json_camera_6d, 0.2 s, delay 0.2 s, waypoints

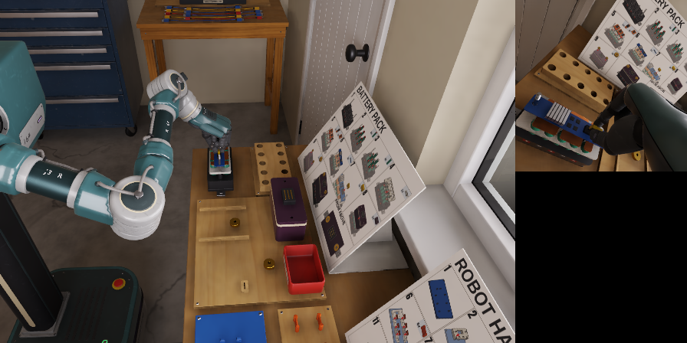R -105 -61 1062, 2 75 66, 100 -3 1, 0, tips 16 38 124, 17 54 126, 7 45 63, -10 43 56, -22 42 51. Camera 758, 2 -76 -65
{"arm": {"position": [-0.105, -0.061, 1.062], "rotation": [-0.032, -0.663, 0.748, 0.999, -0.033, 0.014], "gripper": 0.000, "thumb": [0.016, 0.038, 0.124], "index": [0.017, 0.054, 0.126], "middle": [0.007, 0.045, 0.063], "ring": [-0.010, 0.043, 0.056], "little": [-0.022, 0.042, 0.051]}}

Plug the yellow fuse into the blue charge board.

{"arm": {"position": [-0.105, -0.061, 1.063], "rotation": [-0.024, -0.646, 0.763, 0.999, -0.032, 0.004], "gripper": 0.000, "thumb": [0.017, 0.046, 0.122], "index": [0.018, 0.045, 0.123], "middle": [0.007, 0.044, 0.063], "ring": [-0.010, 0.042, 0.056], "little": [-0.022, 0.042, 0.051]}}
